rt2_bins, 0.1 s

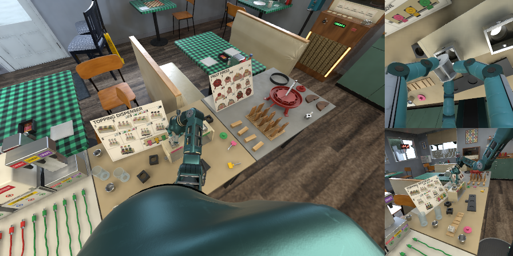R 539 -129 198, 4 22 -97, -79 -59 -17, 31, tips 0 -27 152, 15 8 149, -24 14 152. Base. Head -25 55. Camera 95 -31 923, 52 -24 -82, -42 -91 0

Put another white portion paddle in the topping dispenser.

0 128 128 128 128 128 128 227 128 129 128 126 127 128 130 127 127 128 128 128 128 128
